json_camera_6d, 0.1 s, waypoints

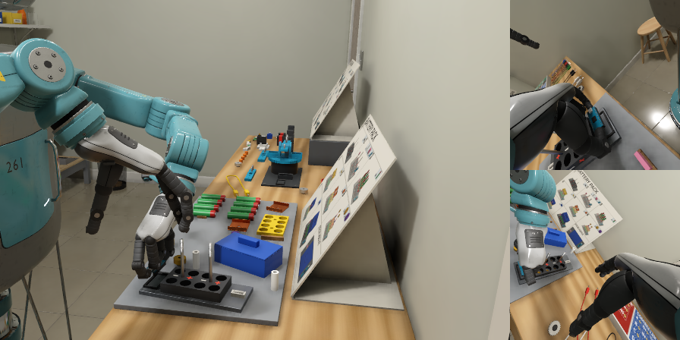R -156 71 614, -2 96 28, 98 -4 21, 96, tips 15 -12 123, 21 106 124, 4 106 125. L -174 180 804, -3 96 28, 27 -26 93, 25, tips 16 -20 106, 17 -74 107, 6 -45 63. Camera 442, 2 -96 -28
{"right": {"position": [-0.156, 0.071, 0.614], "rotation": [-0.209, -0.281, 0.936, 0.978, -0.042, 0.206], "gripper": 0.096, "thumb": [0.015, -0.012, 0.123], "index": [0.021, 0.106, 0.124], "middle": [0.004, 0.106, 0.125]}, "left": {"position": [-0.174, 0.180, 0.804], "rotation": [-0.962, -0.100, 0.256, 0.273, -0.263, 0.925], "gripper": 0.025, "thumb": [0.016, -0.020, 0.106], "index": [0.017, -0.074, 0.107], "middle": [0.006, -0.045, 0.063]}}

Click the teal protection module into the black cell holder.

{"right": {"position": [-0.156, 0.071, 0.614], "rotation": [-0.201, -0.278, 0.939, 0.979, -0.032, 0.200], "gripper": 0.096, "thumb": [0.015, -0.012, 0.123], "index": [0.021, 0.106, 0.124], "middle": [0.004, 0.106, 0.125]}, "left": {"position": [-0.173, 0.192, 0.808], "rotation": [-0.962, -0.100, 0.255, 0.273, -0.263, 0.925], "gripper": 0.010, "thumb": [0.016, -0.025, 0.105], "index": [0.017, -0.070, 0.106], "middle": [0.006, -0.045, 0.062]}}
